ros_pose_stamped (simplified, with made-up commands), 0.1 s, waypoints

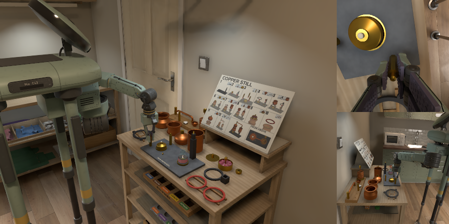R 528 13 68, 1 0 -100, -98 21 -1, 13. Base. Camera -121 -1011 715, 56 74 -38, 80 -61 0
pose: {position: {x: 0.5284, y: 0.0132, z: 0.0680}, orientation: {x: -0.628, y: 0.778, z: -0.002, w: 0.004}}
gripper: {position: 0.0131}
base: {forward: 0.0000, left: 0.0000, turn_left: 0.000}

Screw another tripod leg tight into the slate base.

pose: {position: {x: 0.5277, y: 0.0130, z: 0.0686}, orientation: {x: -0.409, y: 0.913, z: 0.001, w: 0.002}}
gripper: {position: 0.0091}
base: {forward: -0.0001, left: 0.0004, turn_left: 0.000}
